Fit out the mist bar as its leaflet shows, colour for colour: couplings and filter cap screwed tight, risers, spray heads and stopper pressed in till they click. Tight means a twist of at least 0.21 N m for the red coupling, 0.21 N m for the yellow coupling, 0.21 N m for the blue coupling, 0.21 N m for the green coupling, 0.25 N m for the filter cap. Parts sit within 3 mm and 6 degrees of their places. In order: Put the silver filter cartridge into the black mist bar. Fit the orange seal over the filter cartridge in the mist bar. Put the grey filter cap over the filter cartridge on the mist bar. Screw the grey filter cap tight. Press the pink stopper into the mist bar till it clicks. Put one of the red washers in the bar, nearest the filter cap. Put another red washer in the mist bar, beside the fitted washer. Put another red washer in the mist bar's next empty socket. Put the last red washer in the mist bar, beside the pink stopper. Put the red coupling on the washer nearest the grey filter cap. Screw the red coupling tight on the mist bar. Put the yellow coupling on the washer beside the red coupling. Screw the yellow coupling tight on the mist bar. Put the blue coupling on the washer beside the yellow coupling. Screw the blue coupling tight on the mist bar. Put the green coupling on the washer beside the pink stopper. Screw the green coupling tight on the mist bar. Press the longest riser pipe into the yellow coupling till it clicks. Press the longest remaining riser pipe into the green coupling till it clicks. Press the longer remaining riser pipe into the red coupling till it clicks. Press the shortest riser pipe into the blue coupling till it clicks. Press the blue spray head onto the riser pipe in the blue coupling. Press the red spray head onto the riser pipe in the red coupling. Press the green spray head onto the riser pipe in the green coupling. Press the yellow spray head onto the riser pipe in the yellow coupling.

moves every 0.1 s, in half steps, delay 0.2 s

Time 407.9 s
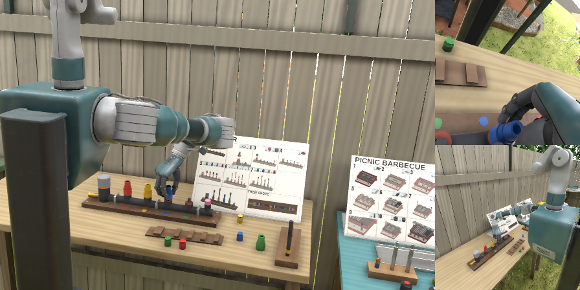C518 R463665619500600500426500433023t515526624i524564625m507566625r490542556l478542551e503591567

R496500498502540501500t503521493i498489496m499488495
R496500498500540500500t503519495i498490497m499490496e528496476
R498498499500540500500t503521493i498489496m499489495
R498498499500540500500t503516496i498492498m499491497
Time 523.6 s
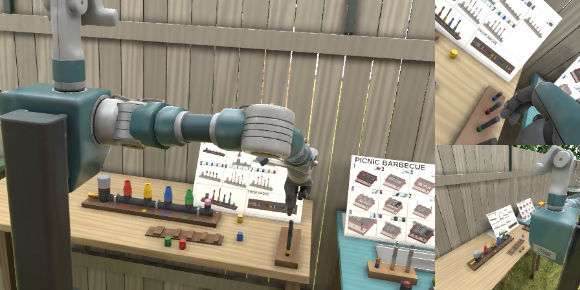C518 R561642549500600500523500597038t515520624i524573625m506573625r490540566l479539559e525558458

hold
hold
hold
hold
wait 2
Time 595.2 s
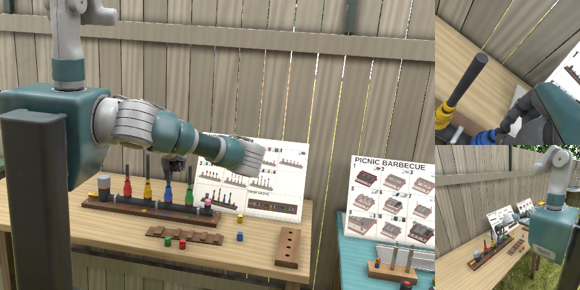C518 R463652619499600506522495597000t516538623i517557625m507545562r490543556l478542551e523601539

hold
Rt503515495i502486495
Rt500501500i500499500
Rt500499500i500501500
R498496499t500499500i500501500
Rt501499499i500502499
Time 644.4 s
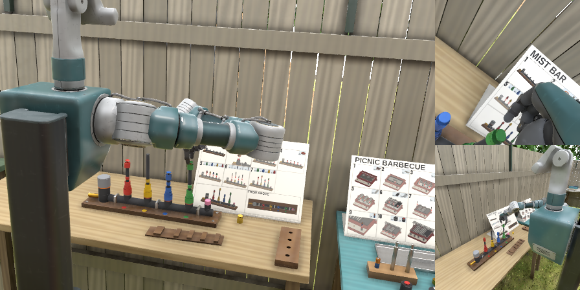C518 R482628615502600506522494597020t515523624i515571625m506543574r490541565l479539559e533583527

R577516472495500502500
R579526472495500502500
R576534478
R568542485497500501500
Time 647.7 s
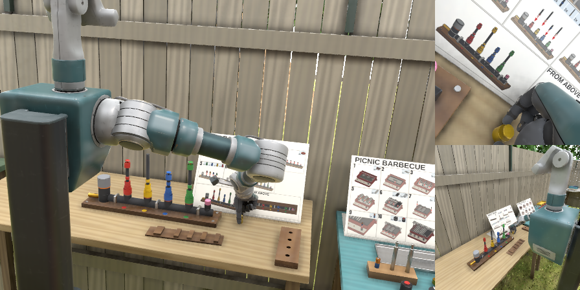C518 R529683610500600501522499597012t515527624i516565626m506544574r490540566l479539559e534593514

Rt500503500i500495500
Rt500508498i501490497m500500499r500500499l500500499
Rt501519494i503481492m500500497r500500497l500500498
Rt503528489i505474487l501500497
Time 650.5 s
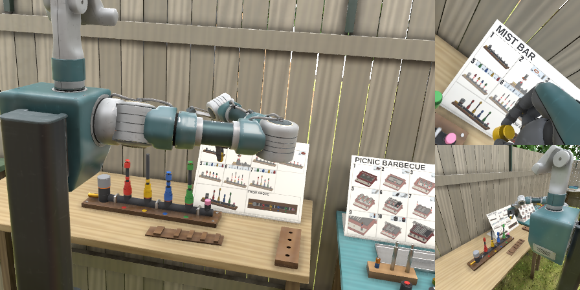C518 R506622607500600501522499597007t515530624i516560625m506545563r490543556l478541551e538576507

R414486519498500499500
R411490520
R409492521
R409494521
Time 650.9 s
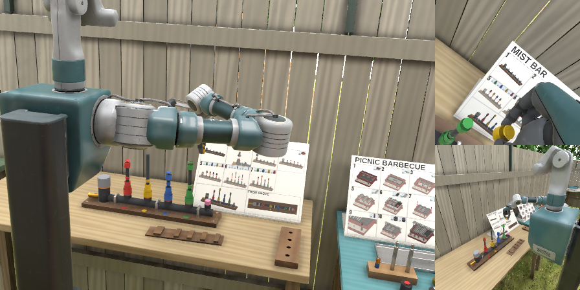C518 R490618611500600500522500597007t515530624i516560625m506545563r490543556l478541551e536577520

R410494519
R410494519e464504576
R411498520e460502574
R419502519
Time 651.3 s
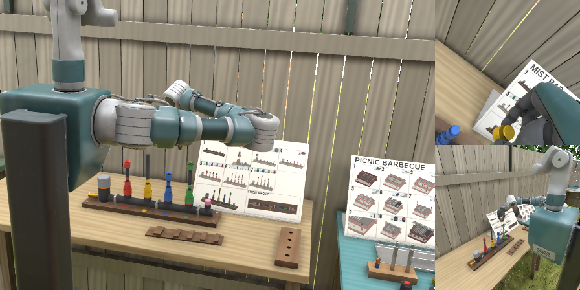C518 R471617616500600500522500597007t515530624i516560625m506545563r490543556l478541551e530580537

R425506516
R432508515
R439510514
R445510512
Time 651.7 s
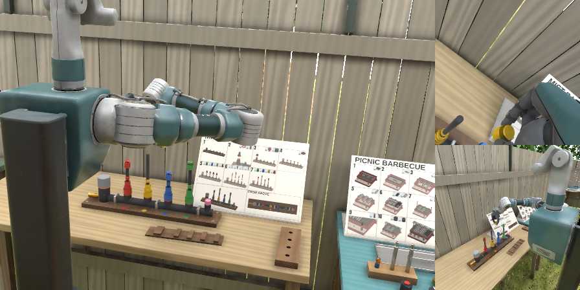C518 R455617620500600500522500597007t515530624i516560625m506545563r490543556l478541551e521581552

R454510511502500501500
R465514507
R478516504
R489518504e493502505
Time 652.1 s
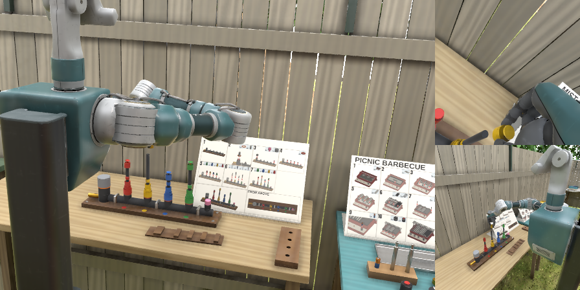C518 R445620623500600500522500597007t515530624i516560625m506545563r490543556l478541551e514583560

R495518502
R497512501
R497508501
hold
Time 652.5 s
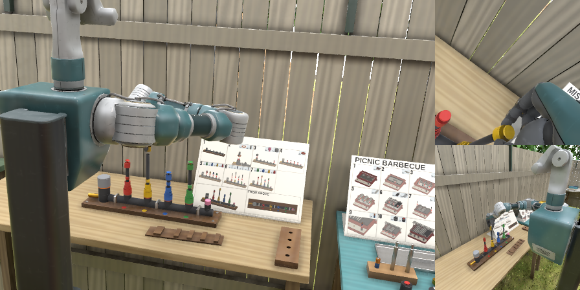C518 R443624624500600500522500597007t515530624i516560625m506545563r490543556l478541551e512584562

R496500498
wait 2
R497500496498500499500
R497502496
R496504498498500499500
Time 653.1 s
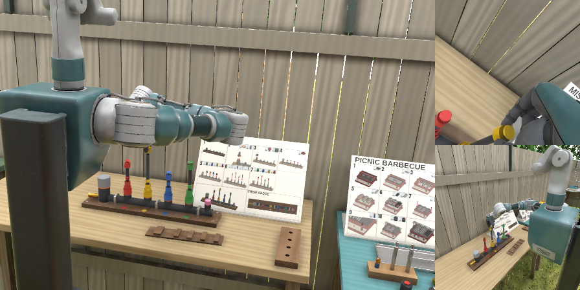C518 R443624624500600500522500597007t515530624i516560625m506545563r490543556l478541551e512585562

R497506496496500498500
R497506496
R496508498
R496508498
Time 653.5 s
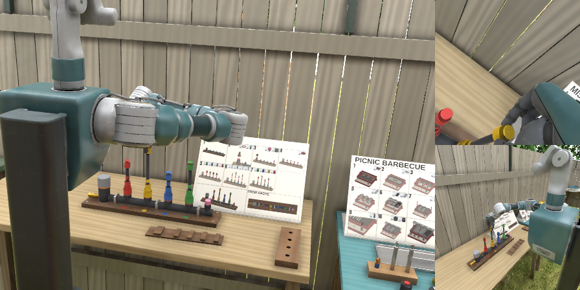C518 R443625624500600498522501597007t515530624i516560625m506545563r490543556l478541551e511585562

R496506498
hold
R497502496
R497502496
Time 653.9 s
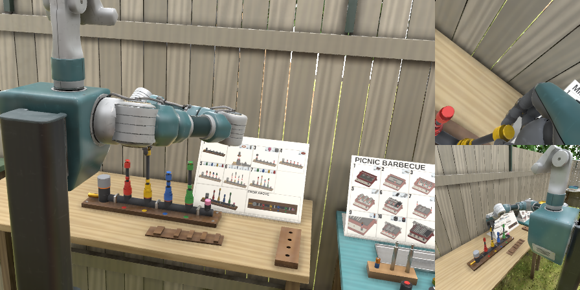C518 R443627624501600498522502597007t515530624i516560625m506545563r490543556l478541551e511585562

hold
hold
R496502498
R496504498
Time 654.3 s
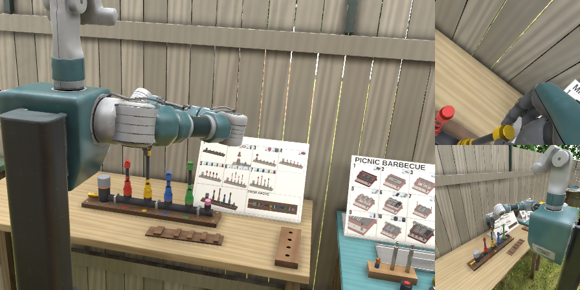C518 R443627624501600498522502597007t515530624i516560625m506545563r490543556l478541551e511586562

R496506498
R499508497
R499508497
R498508499
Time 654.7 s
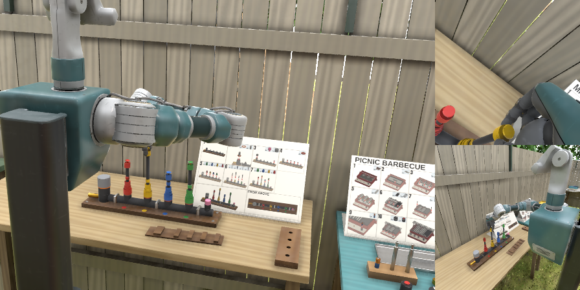C518 R443628624501600498522502597007t515530624i516560625m506545563r490543556l478541551e511586562

R496510498
R496512498
R499512497
R499514497
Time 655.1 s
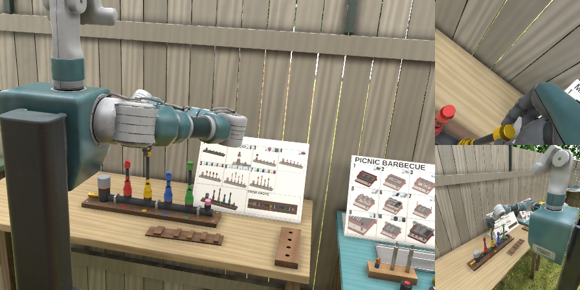C518 R443628624501600498522501597007t515531624i516560625m506545563r490543556l478541551e511586562

hold
R496512498
hold
hold
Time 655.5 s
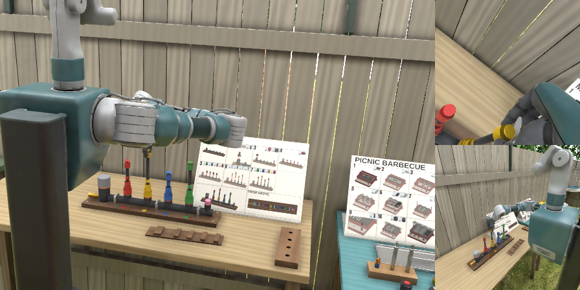C518 R443629624501600498522502597007t515530624i516560625m506545563r490543556l478541551e511587562

hold
R497508496
hold
R497510496
R499512497
hold
R497512496t504527489i504475489
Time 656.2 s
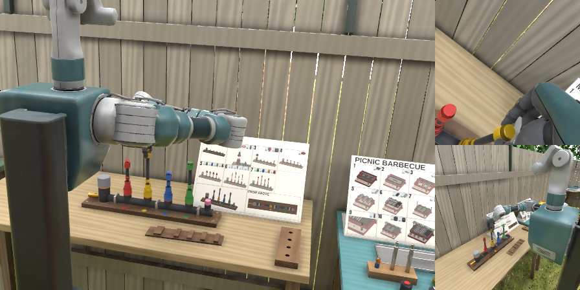C518 R443630624501600499522501597007t515531624i516560625m506545563r490543556l478541551e511587562

hold
hold
R497510496
R496508498
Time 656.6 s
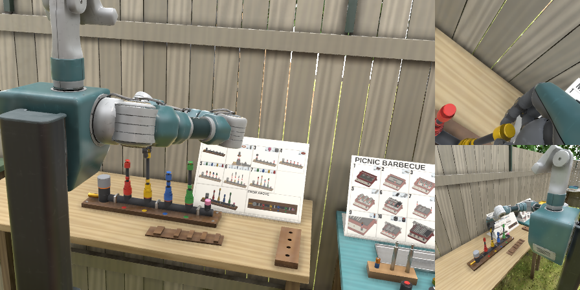C518 R443630624501600499523501597006t516531623i518560625m506545563r490543556l478541551e511587562

R496504498
R496502498
R497498496
R496494498
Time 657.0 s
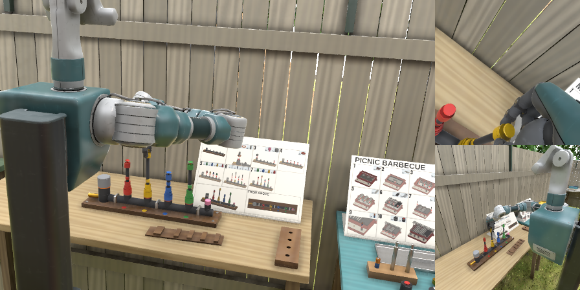C518 R443630624501600498523502597006t516531623i518560625m506545563r490543556l478541551e511587562

R496494498
R496494498
R496494498t504526490
R496494498
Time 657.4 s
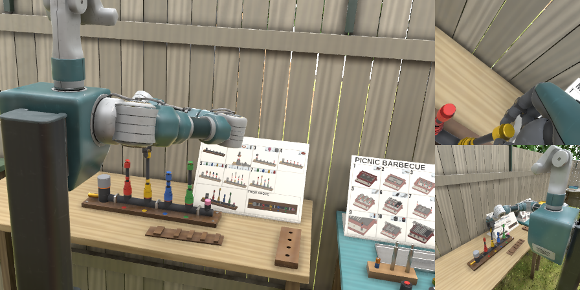C518 R443629624501600498523502597007t516531623i518561625m506545563r490543556l478541551e511587562

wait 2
Rt502514496i500486495
Rt499500500i500499500
Rt500499500i500501500
Rt500499500i501502500
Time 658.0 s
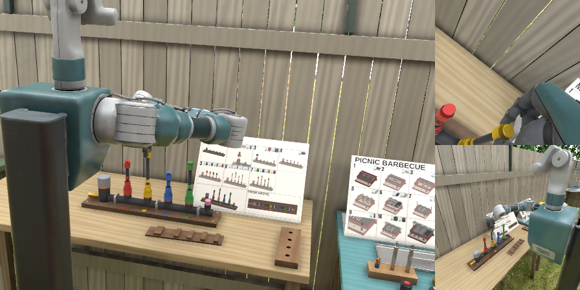C518 R443629624501600498522502597007t516531624i518561626m506545563r490543556l478541551e511587562

Rt501499499i501501499
Rt501498500i501502500
Rt500492500i499509500m500499504r500498504l500500502
Rt499487501i498514500m500500506r500499504l500499503
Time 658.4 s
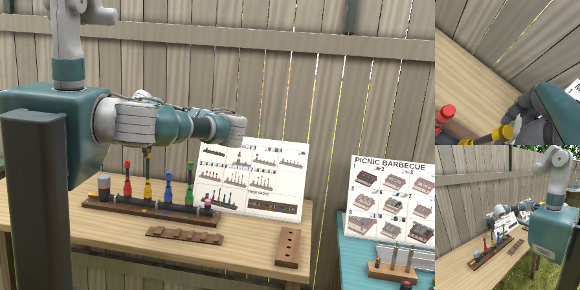C518 R443629624501600498522502597011t516528624i518564626m506545563r490543556l478541551e511587562

Rt499483501i498517500m500500506r500498507l501498506
Rt499482500i498518499m500500506
Rm500499505r500500504l500500503
Ri499507500m500499504r500500502l500500502
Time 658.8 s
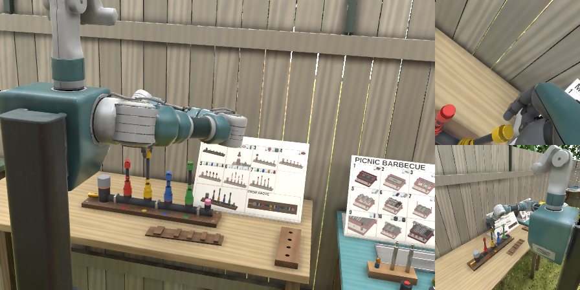C518 R443629624501600498522502597029t515517624i517577626m506545568r490541560l478540554e511587562

Rr500500502l500500502
Rm500500501
Rm500500501r500500502
Rr500499501
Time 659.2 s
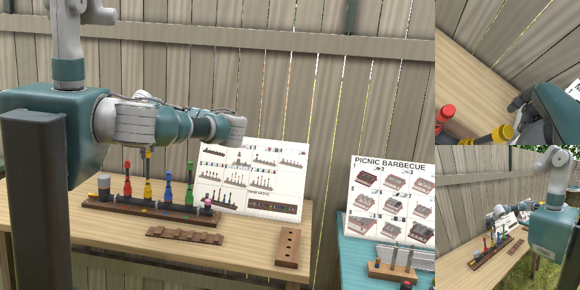C518 R443629624501600498522502597047t515504624i515589626m506544574r490541565l479539559e511587562

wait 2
R498496499
R498490499
R496480498
R496470498
R496458498
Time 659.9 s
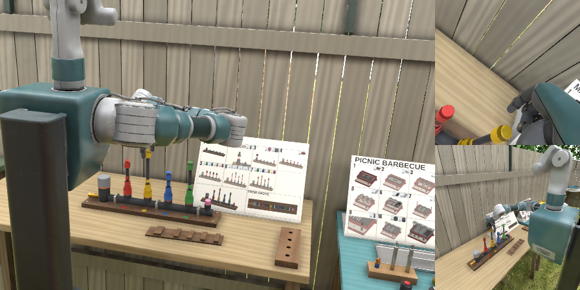C518 R443628624501600498523502597047t515504624i515589626m506544574r490540566l479539559e511586562

R497450496e502470505
R496442489
R496436480
R498434463
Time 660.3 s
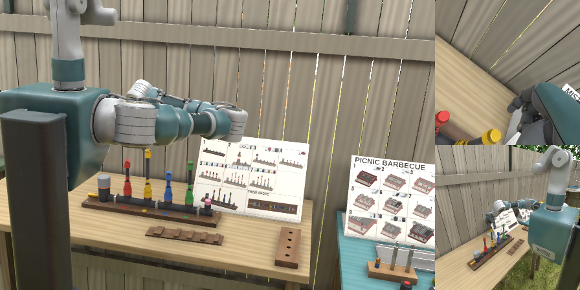C518 R443619624501600498522502597047t515504624i515589626m506544574r490540566l479539559e511582563

R497438443503500499500
R497442431
R497446431e516462486
R497454438500500500500e520452483
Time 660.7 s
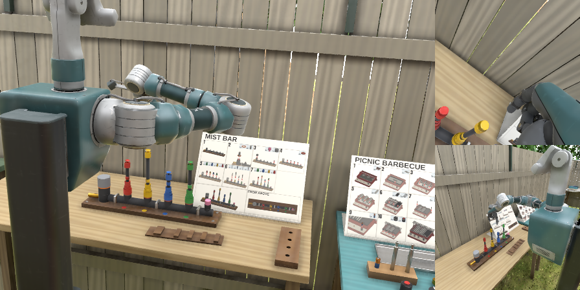C518 R443606615501600500522500597047t515504624i515589626m506544574r490540566l479539559e513576562

R498462445e520444479
R497470452e517448479
R497470461e513458482
R497478471e511474488
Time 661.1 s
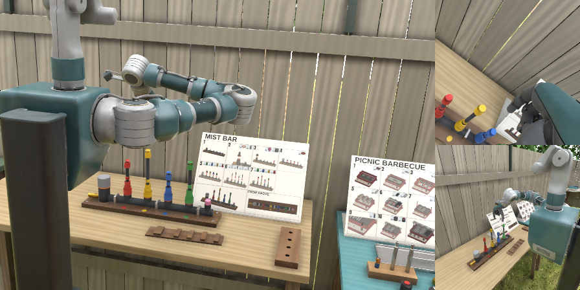C518 R443597603501600500522499597047t515504624i515589626m506544574r490540566l479539559e516567559

R498486481500500500500
R498490490
hold
hold
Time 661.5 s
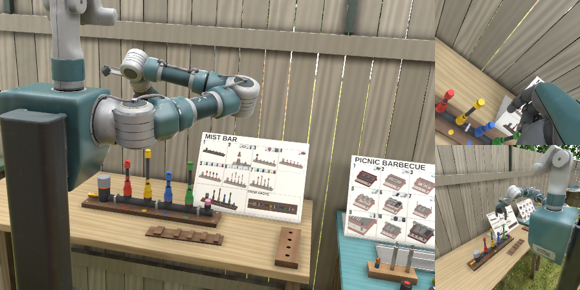C518 R444593598500600501523499597047t515504624i515589626m506544574r490540566l479539559e518560557

hold
hold
hold
hold
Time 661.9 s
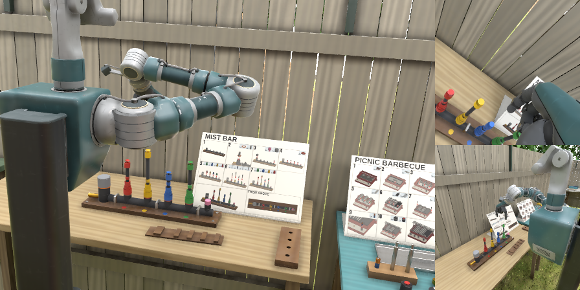C518 R444593597500600500522500597047t515504624i515589626m506544574r490540566l479539559e518560557

hold
hold
hold
hold
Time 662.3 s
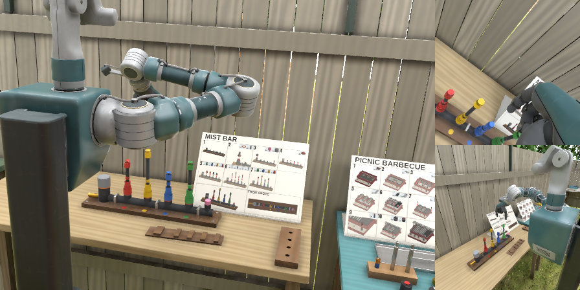C518 R444593597500600500522500597047t515504624i515589626m506544574r490540566l479539559e518560557

done
